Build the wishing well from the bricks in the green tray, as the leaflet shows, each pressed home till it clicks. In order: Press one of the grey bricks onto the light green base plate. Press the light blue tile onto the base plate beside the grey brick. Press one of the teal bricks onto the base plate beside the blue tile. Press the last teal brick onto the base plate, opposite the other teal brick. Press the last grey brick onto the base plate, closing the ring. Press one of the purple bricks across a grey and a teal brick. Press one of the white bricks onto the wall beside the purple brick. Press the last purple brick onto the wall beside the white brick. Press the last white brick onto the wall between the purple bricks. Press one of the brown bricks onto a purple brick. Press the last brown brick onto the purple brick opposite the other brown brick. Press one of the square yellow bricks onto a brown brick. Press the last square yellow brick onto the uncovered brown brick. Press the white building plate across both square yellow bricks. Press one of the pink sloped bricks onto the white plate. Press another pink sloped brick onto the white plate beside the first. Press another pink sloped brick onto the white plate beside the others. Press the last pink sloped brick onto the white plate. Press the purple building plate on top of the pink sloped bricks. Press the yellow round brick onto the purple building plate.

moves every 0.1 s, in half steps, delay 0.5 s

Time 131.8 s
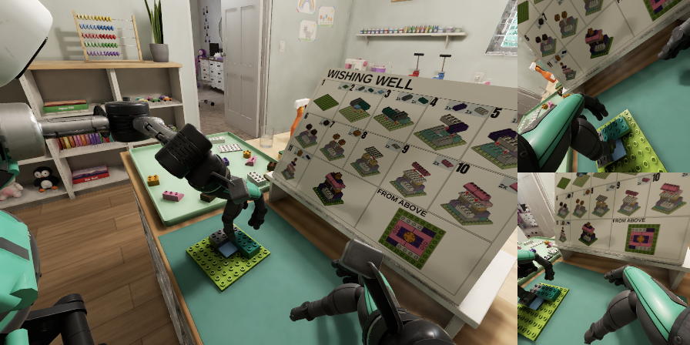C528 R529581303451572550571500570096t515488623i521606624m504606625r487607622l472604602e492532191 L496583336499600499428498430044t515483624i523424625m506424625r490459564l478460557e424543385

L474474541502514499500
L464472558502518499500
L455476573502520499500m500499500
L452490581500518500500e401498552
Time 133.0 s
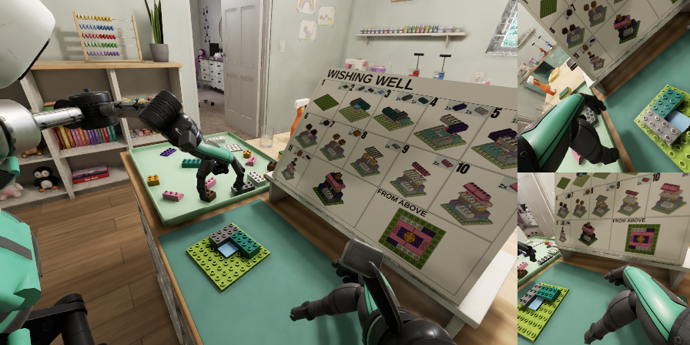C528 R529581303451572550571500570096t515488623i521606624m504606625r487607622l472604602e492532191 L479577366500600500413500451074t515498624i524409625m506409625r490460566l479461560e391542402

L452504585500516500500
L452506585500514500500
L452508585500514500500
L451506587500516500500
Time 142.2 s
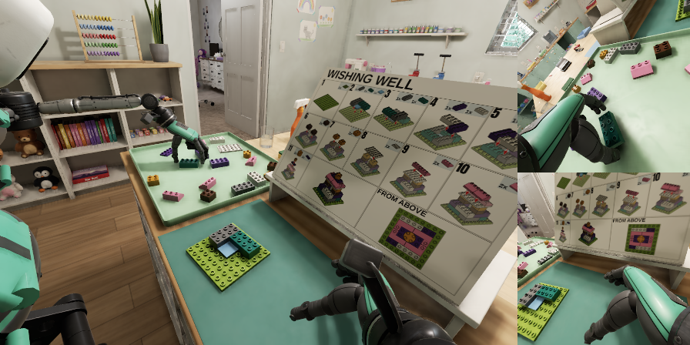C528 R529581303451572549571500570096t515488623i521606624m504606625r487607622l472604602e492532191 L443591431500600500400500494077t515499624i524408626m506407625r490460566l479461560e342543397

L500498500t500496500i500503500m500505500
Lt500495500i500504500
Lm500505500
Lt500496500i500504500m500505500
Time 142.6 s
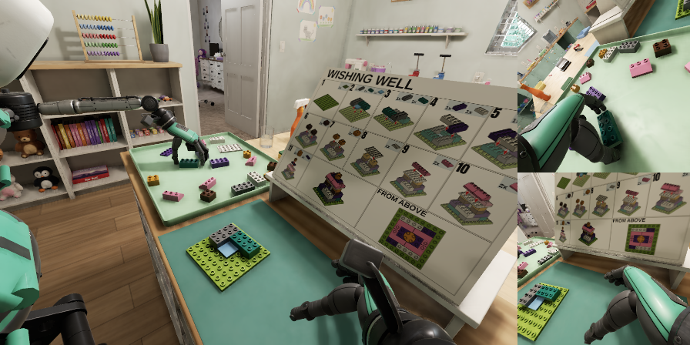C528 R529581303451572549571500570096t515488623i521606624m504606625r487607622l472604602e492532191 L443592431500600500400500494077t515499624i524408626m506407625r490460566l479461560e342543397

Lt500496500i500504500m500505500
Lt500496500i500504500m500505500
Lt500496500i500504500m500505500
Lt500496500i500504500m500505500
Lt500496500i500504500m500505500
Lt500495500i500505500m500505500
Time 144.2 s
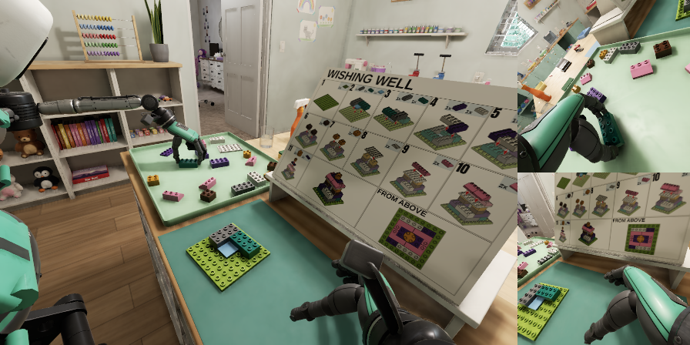C528 R529581303451572550571500570096t515488623i521606624m504606625r487607622l472604602e492532191 L443591431501600500400501494057t514494624i524422626m507422626r490460566l478461560e342543397

L498476501m500505500
L500476500i500504500m500505500
L500484500i500504500m500505500
L500494500i500504500m500505500
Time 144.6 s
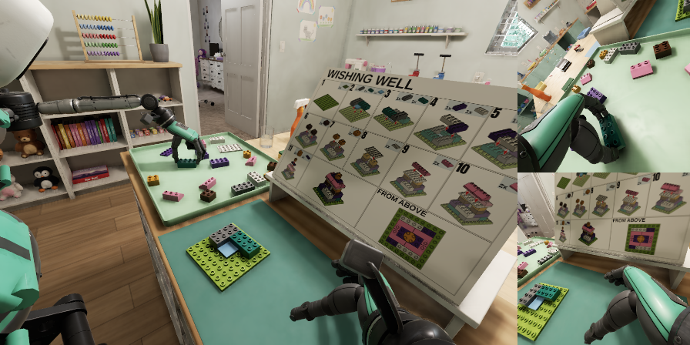C528 R529581303451572549571500570096t515488623i521606624m504606625r487607622l472604602e492532191 L443589431501600500400501494056t515497624i524426625m507426625r490460566l478461560e342542397

Li500504500m500505500
Li500504500m500505500
Li500504500m500505500
Li500504500m500505500
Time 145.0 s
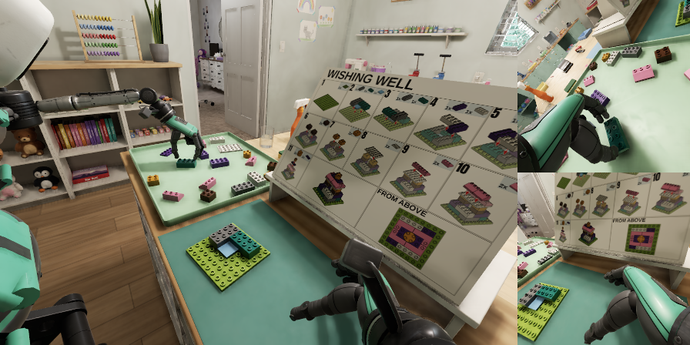C528 R529581303451572549571500570096t515488623i521606624m504606625r487607622l472604602e492532191 L443585431500600500400500494048t515494624i524431625m507432625r490460566l479461560e342542397

Li500504500m500505500
Lt500501500i500504500m500505500
Li500504500m500505500
Li500505500m500506500
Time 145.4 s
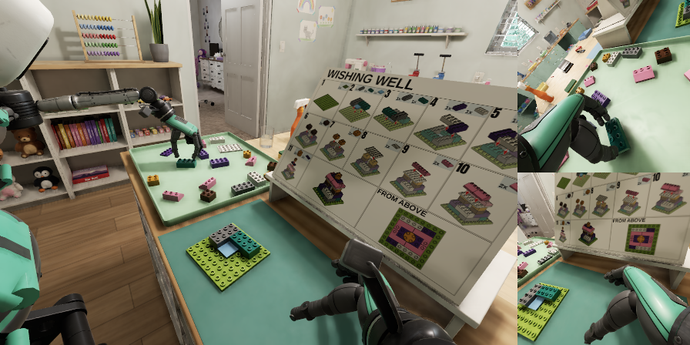C528 R529581303451572549571500570096t515488623i521606624m504606625r487607622l472604602e492532191 L443585431500600500400500494041t515494624i524437625m507439625r490460566l479461560e342542397

Li500505500
Li500505500
Li500505500
Lt501490500i499501499m499503499
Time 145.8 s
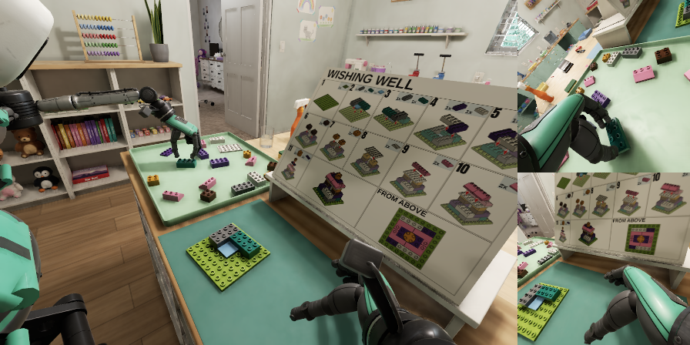C528 R529581303451572549571500570096t515488623i521606624m504606625r487607622l472604602e492532191 L443585431500600500400500494036t515494624i524441625m507445626r490460566l479461560e342542397

Lt500493500i499501500m500501500
Lt500488500i500501500
Lt500489500m500499500
Lt500490500i500502500
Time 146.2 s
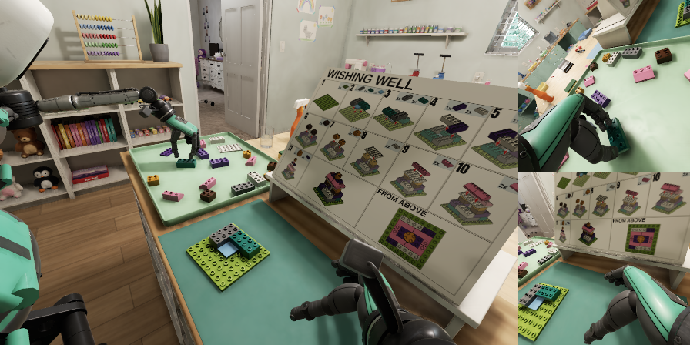C528 R529581303451572549571500570096t515488623i521606624m504606625r487607622l472604602e492532191 L443585431500600500400500494031t515495624i524447626m507449626r490460566l479461560e342542397

Lt500491500
Lt500492500
Lt500492500
Lt500492500
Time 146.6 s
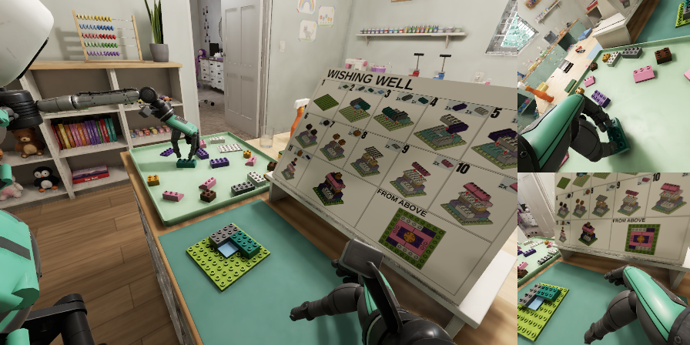C528 R529581303451572549571500570096t515488623i521606624m504606625r487607622l472604602e492532191 L443585431500600500400500494020t515485624i524448625m506451625r490460566l479461560e342542397

Lt500492500i500497500m500495500
L499498498t500501500i501485501m500486500
Lt500508500i501482501m500481500
L496500498t500515500i500482500m500480500
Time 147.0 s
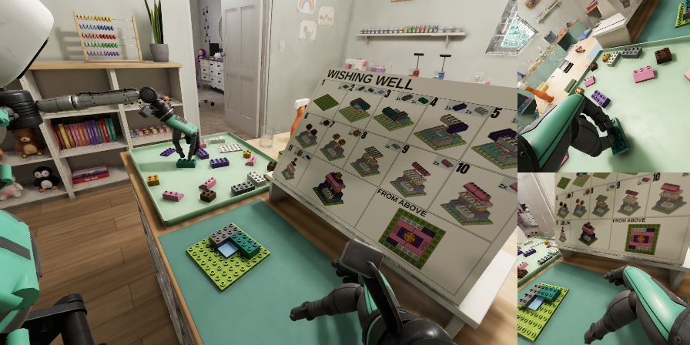C528 R529581303451572549571500570096t515488623i521606624m504606625r487607622l472604602e492532191 L443585431500600500400500494007t515472624i524450626m506450625r490460566l479461560e342542397

L492500496t500517500i499481499m500481500
L491502495t500518500i499481499m500482500
L492500496498502501500t500519500i500480500m500482501
L492500496t500514500i500486500m500487500
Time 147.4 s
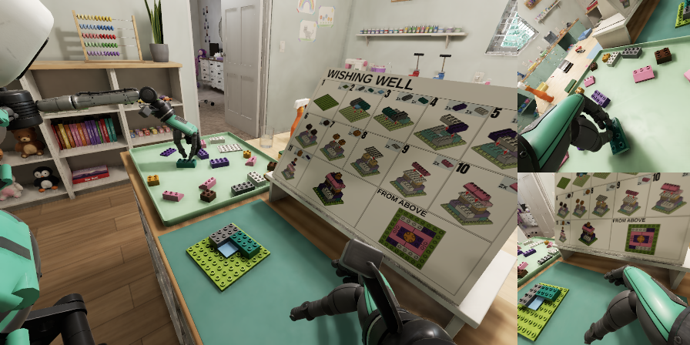C528 R529581303451572549571500570096t515488623i521606624m504606625r487607622l472604602e492532191 L442585431500600500400500494017t515470624i524438626m506438625r490460566l479461560e342542397

L492500496m500492500
L492500496
hold
L497502500
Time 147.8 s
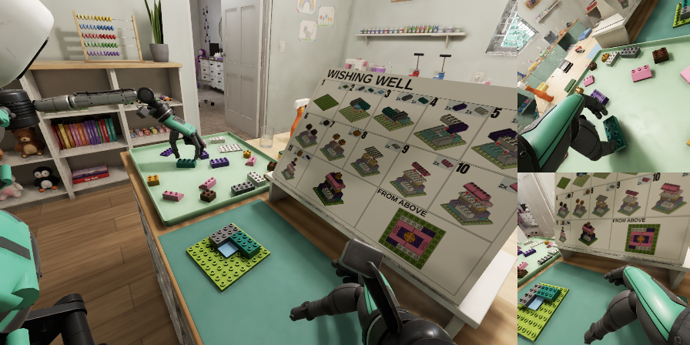C528 R529581303451572550571500570096t515488623i521606624m504606625r487607622l472604602e492532191 L441585430500600499400500494061t515491625i523415626m506415625r490460566l479461560e341541396

L500508500
L500514500
L500520500
L500522500
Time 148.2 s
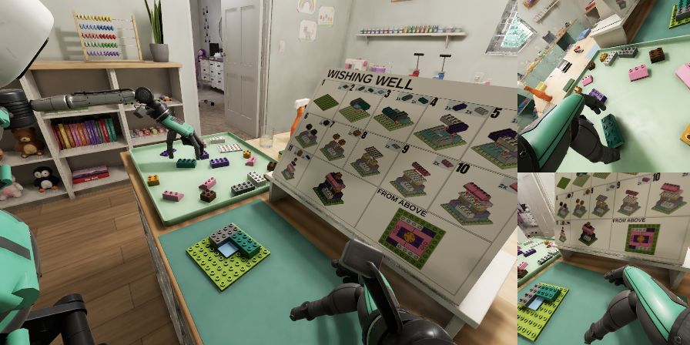C528 R529581303451572550571500570096t515488623i521606624m504606625r487607622l472604602e492532191 L439586429500600499400500495077t515499625i524407626m506407625r490460566l479461560e340541395

L500520500
L500516500
L500510500
hold
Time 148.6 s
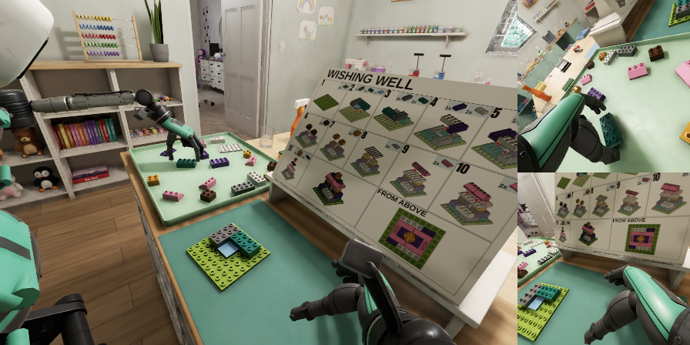C528 R529581303451572549571500570096t515488623i521606624m504606625r487607622l472604602e492532191 L439588429500600499400500495077t515499625i524407626m506407625r490460566l479461560e340541395

hold
L500500500500506500500m500501500
L500500500500512500500t500496500i500504500m500505500
hold
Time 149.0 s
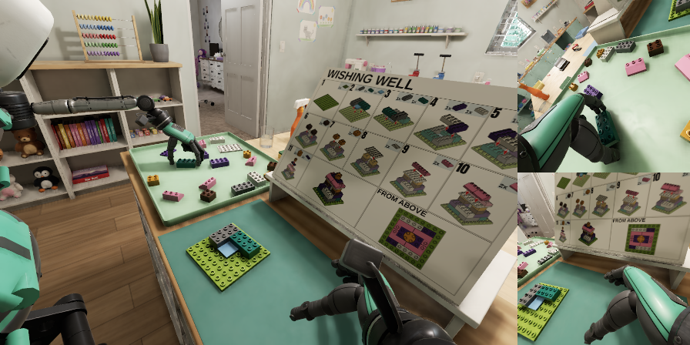C528 R529581303451572549571500570096t515488623i521606624m504606625r487607622l472604602e492532191 L439592429500600499400500495077t515499625i524407626m506407625r490460566l479461560e340542395

L498496501t500496500i500504500m500505500
Lt500496500i500504500m500505500
Lt500496500i500504500m500505500
Lt500496500i500504500m500505500
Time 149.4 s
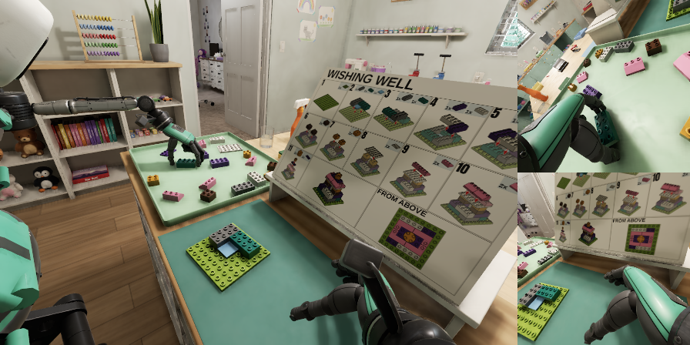C528 R529581303451572550571500570096t515488623i521606624m504606625r487607622l472604602e492532191 L439592429500600499400500499076t515499625i523408626m506408625r490460566l479461560e340543396

L500498500t500496500i500504500m500505500
Lt500496500i500504500m500505500
Lt500496500i500504500m500505500
Lt500496500i500505500m500505500
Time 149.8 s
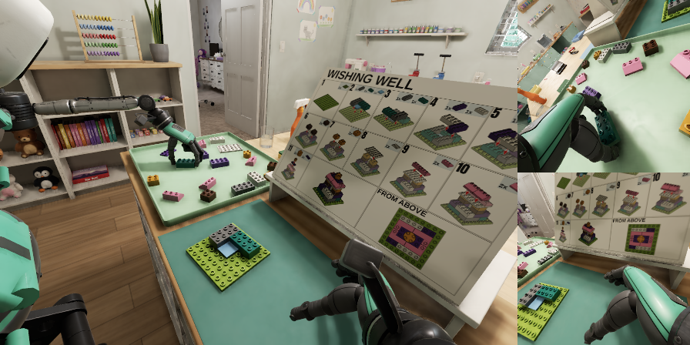C528 R529581303451572550571500570096t515488623i521606624m504606625r487607622l472604602e492532191 L439592429500600499400500500066t515494625i523413626m506414625r490460566l478461560e340543396

L499500498t500495500m500505500
Li500505500m500505500
Lt499500500i500505500m500506500
L498502501
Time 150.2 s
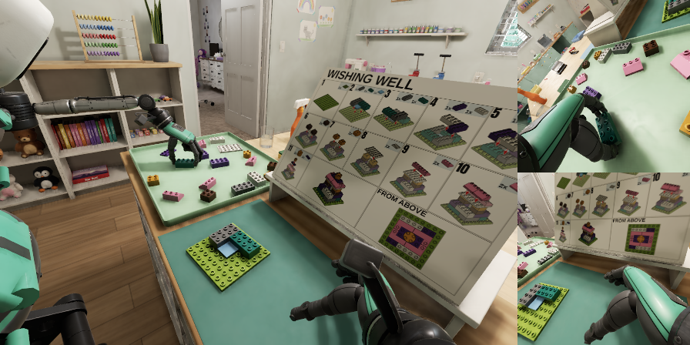C528 R529581303451572550571500570096t515488623i521606624m504606625r487607622l472604602e492532191 L439591430500600499400500500059t515492625i523417626m506418626r490460566l478461560e340542396

Lt500499500i500505500m500506500
Lt500499500i500506500m500506499
L497502500m500506499
Lt500498500i500506499m500506499
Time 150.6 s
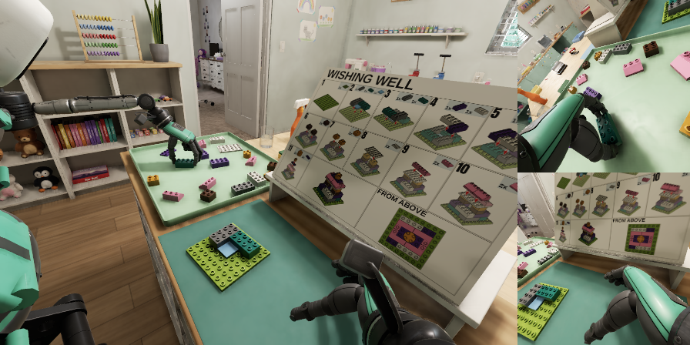C528 R529581303451572550571500570096t515488623i521606624m504606625r487607622l472604602e492532191 L440591429500600499400500500057t515492624i524420626m506421626r490460566l478461560e340542396

Lt500498501i500507500m500506500
Lt500497500
Lt500497500m500505500
Lt500499500i500508499m500506499
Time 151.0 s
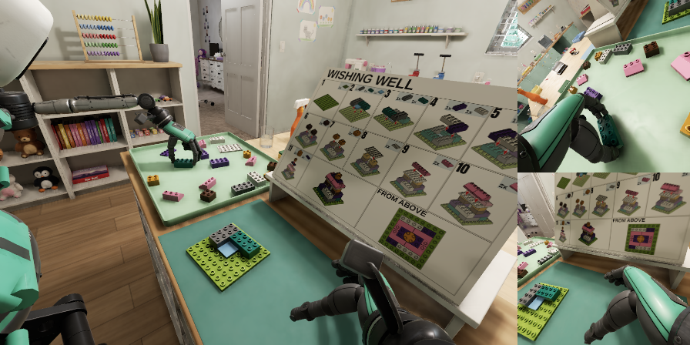C528 R529581303451572550571500570096t515488623i521606624m504606625r487607622l472604602e492532191 L440591430500600499400500500057t515496624i524424626m506424626r490460566l478461560e340542396

Li500508499m500506499
Li499508499m500507499
Li499502499
Lm500506499
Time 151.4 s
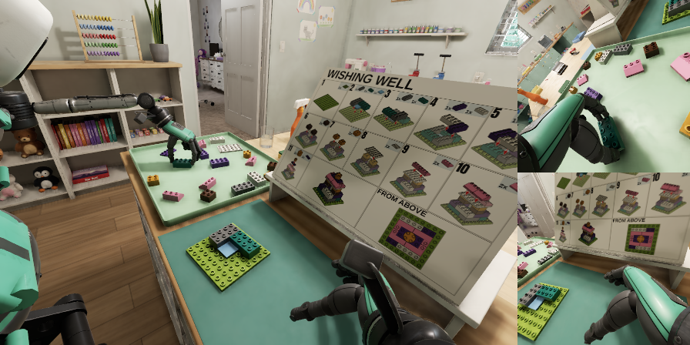C528 R529581303451572550571500570096t515488623i521606624m504606625r487607622l472604602e492532191 L439590429500600499400500500056t515499624i524428626m506428626r490460566l478461560e340542396

Lt500487500i500486500m500493500
L496510501t501493500i500480500m500479500
L498500501t501499500i500479500m500476500
L500492500
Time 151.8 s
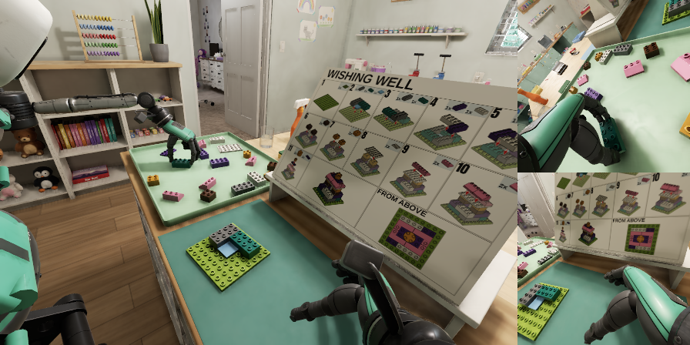C528 R529581302451572550571500570096t515488623i521606624m504606625r487607622l472604602e492532191 L440590429500600500400500500054t515501624i524432626m506431626r490460566l478461560e340542396

L500486500
L500482500
L500482500
hold
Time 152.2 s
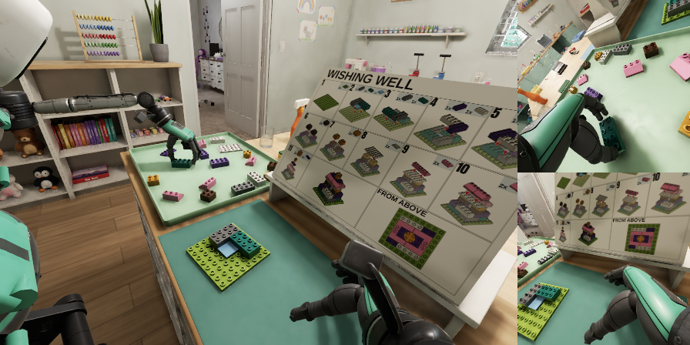C528 R528581303451572549571500570096t515488623i521606624m504606625r487607622l472604602e492532191 L439589429499600499400499500064t514495624i524414625m506416625r490460566l478461560e340542396

L501496502
hold
hold
L496500498500502500500
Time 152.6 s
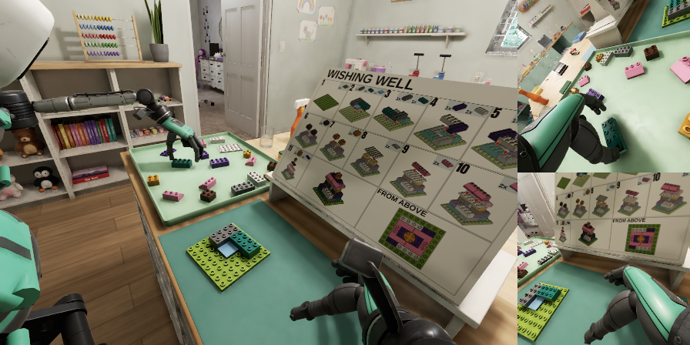C528 R529581303451572549571500570096t515488623i521606624m504606625r487607622l472604602e492532191 L439587429499600499400499500074t515498624i524409625m506409625r490460566l479461560e340542396

L493500498
L488502497502504499500
L485504497
L488508497500502500500
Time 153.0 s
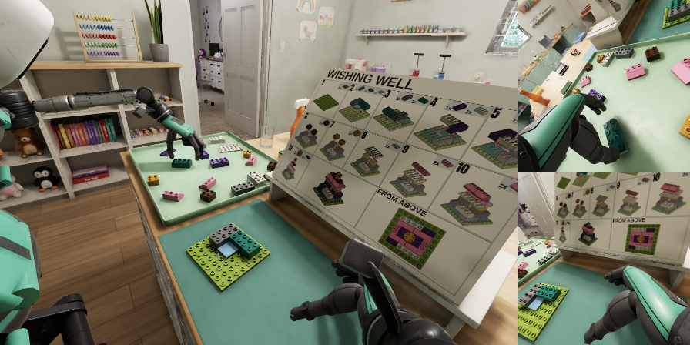C528 R529581303451572550571500570096t515488623i521606624m504606625r487607622l472604602e492532191 L439586430500600499400500500074t515498624i524409625m506409625r490460566l479461560e340542396

L492512499500502500500
L494516499
L497518500
L500518500
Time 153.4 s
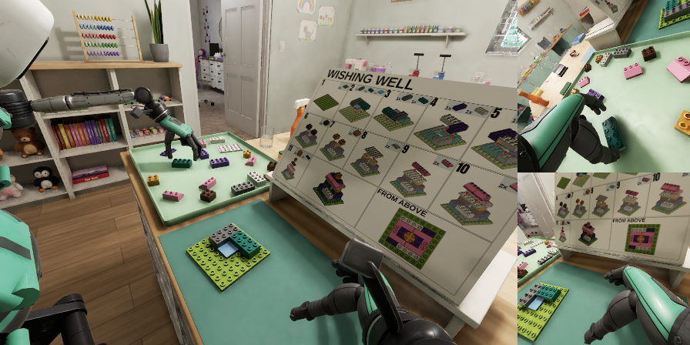C528 R529581303451572549571500570096t515488623i521606624m504606625r487607622l472604602e492532191 L437587429500600500400500502074t515498624i524409625m506409625r490460566l479461560e338541395

L500516500
L499510498
L499506498
L500502500
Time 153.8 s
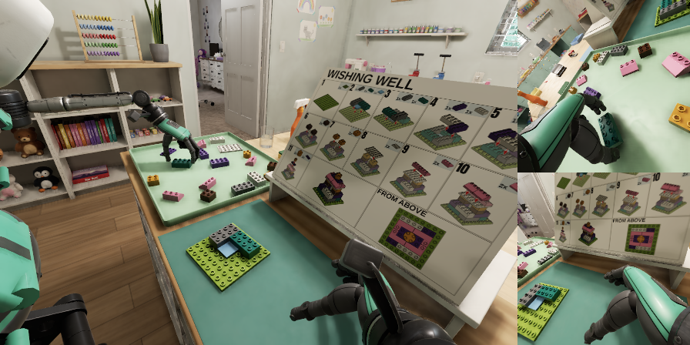C528 R529581303451572549571500570096t515488623i521606624m504606625r487607622l472604602e492532191 L436590429500600500400500503074t515498624i524409625m506409625r490460566l479461560e337541394

hold
hold
Lt501492500i497507500m498507500
hold
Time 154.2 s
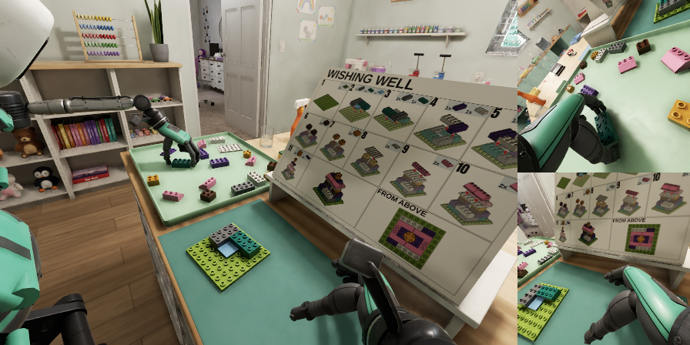C528 R529581303451572549571500570096t515488623i521606624m504606625r487607622l472604602e492532191 L436592429500600500400500503074t515498624i524409625m506409625r490460566l479461560e337542394

Lm498506500
hold
hold
hold
hold
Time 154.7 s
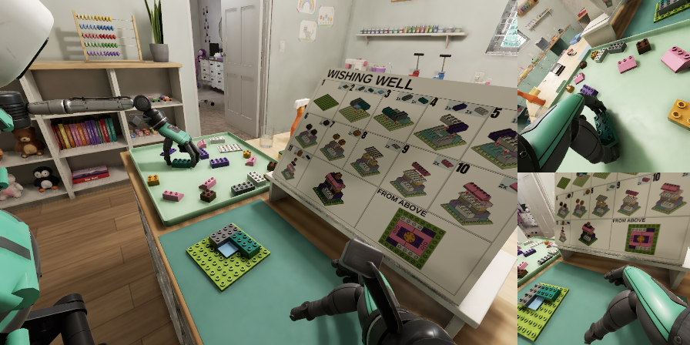C528 R529581303451572549571500570096t515488623i521606624m504606625r487607622l472604602e492532191 L436592429500600500400500503063t516492624i521414625m505414625r490460566l478461560e337542394

hold
hold
Lt500497500i500502500m500502500
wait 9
L498492501
L498482501
L500472500
L500472497
L500482500
hold
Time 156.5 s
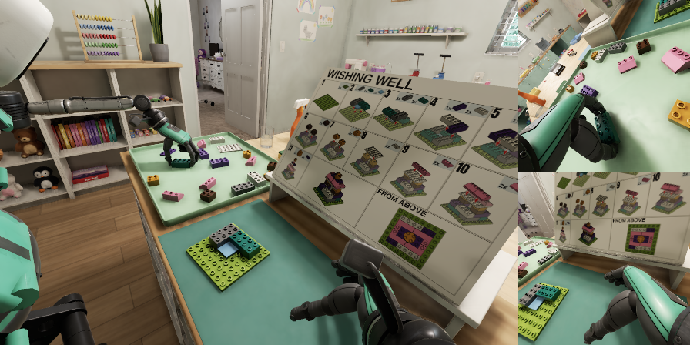C528 R529581303451572550571500570096t515488623i521606624m504606625r487607622l472604602e492532191 L436592429500600500400500503060t516490624i521416625m504416625r490460566l478461560e337542394

hold
hold
L502498499500504500500t499495500i503504500m502505500
L502498499500508500500
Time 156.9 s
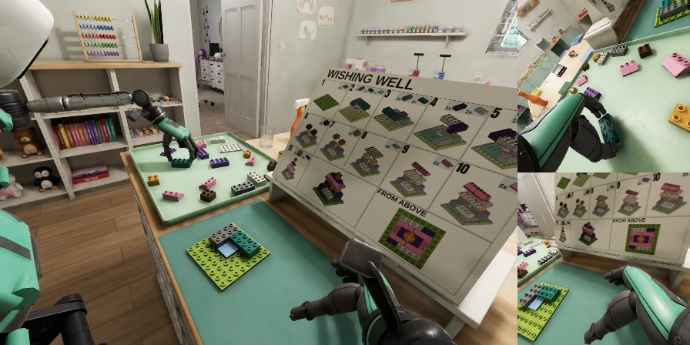C528 R529581303451572549571500570096t515488623i521606624m504606625r487607622l472604602e492532191 L436588429500600500400500503057t516489624i521417625m504417625r490460566l479461560e337541394

L500498500500512500500i502504500
L498500501500518500500t499500500i501500500m501500500
L500500500500528500500t500492500i500504500m500504500r500500499l500500499e517498509
L503498500500534500500t500499500i500502500m500502500r500500501l501500500
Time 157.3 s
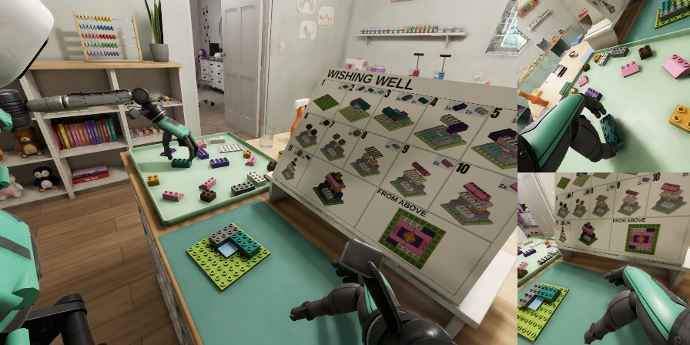C528 R529581303451572549571500570096t515488623i521606624m504606625r487607622l472604602e492532191 L436587429500600500400500503056t516488624i521417625m504417625r490460566l479461560e337541394

L503496500500536500500t500493500i500504500m500504500r500500499l500500499
L503500500500536500500t500502500i500501500m500500501r500500501l500500501
L501500502500534500500m500499500
L501498502500534500500m500499500
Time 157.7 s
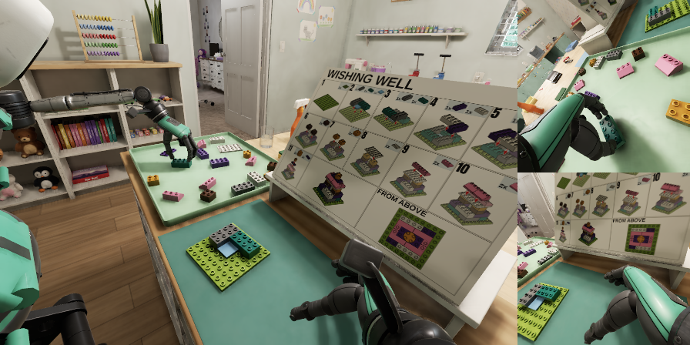C528 R529581303451572550571500570096t515488623i521606624m504606625r487607622l472604602e492532191 L436587429500600500401500515048t515484624i524421625m506421625r490460566l479461560e339542395

L501496502500536500500t500502500
L503498500500536500500
L503498500500536500500
L501498502501536502500
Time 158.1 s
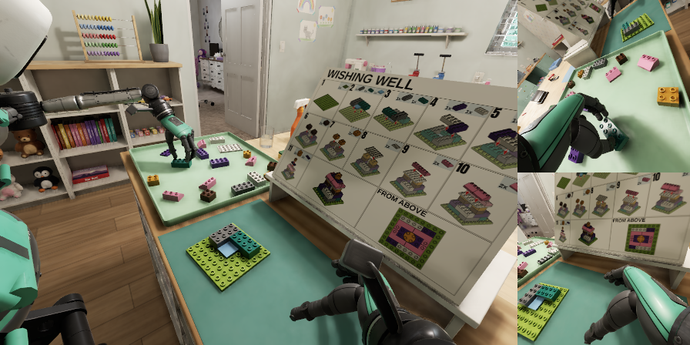C528 R529581303451572549571500570096t515488623i521606624m504606625r487607622l472604602e492532191 L436587429500600500410500543042t515481624i524424625m506424626r490460566l479461560e346543398

L501498502501536502500
L503500500500534500500
L503498500498534501500e537496509
L501498502501536502500
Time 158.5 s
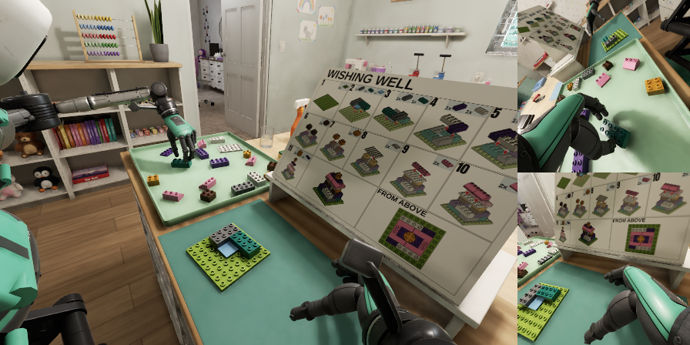C528 R529581303451572549571500570096t515488623i521606624m504606625r487607622l472604602e492531191 L437586429501600500422501563044t515482624i524424625m506423625r490460566l479461560e351544400

L501498502501536502500
L502498499500536500500
L503498500500536500500
L503498500501536502500
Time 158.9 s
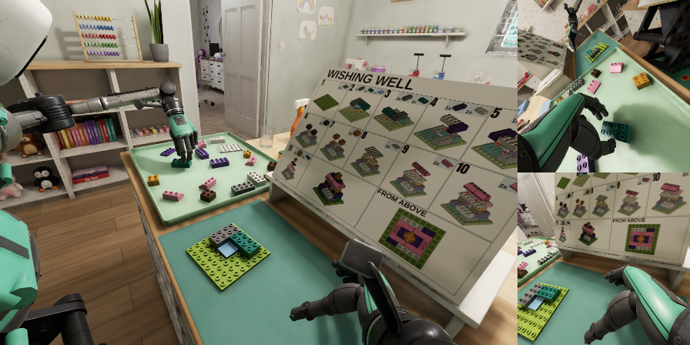C528 R529581303451572549571500570096t515488623i521606624m504606625r487607622l472604602e492531191 L437586430501600500442501581044t515483624i524424625m506423625r490460566l479461560e359545402

L503500500501534502500
L500502500500534500500
L500504500498532501500
L500510500501526502500
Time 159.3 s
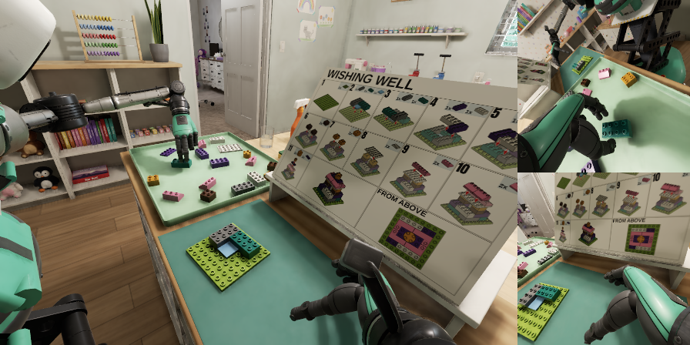C528 R529581303451572549571500570096t515488623i521606624m504606625r487607622l472604602e492532191 L438586430501600500469500595044t515483624i524424625m506423625r490460566l479461560e370545404

L500520500501516502500
L499526498500508500500
L500522500
L500516500
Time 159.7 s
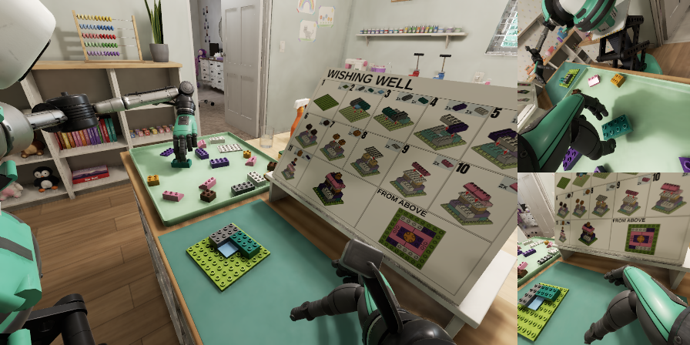C528 R529581303451572549571500570096t515488623i521606624m504606625r487607622l472604602e492532191 L438586430500600500494500600044t515483624i524424625m506423625r490460566l479461560e377545404

hold
L500502500
L500500500
hold
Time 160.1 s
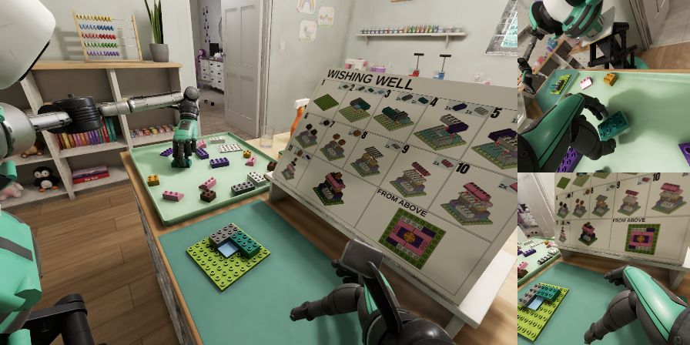C528 R529581303451572549571500570096t515488623i521606624m504606625r487607622l472604602e492532191 L438591430500600500502500600044t515483624i524424625m506423625r490460566l479461560e379546404

Lt500497500i500502500m500503500
Lt500495500i500505500m500505500
Lm500505500
Lt500496500i500505500m500505500
Lt500497500i500505500m500505500
Lt500497500i500505500m500505500
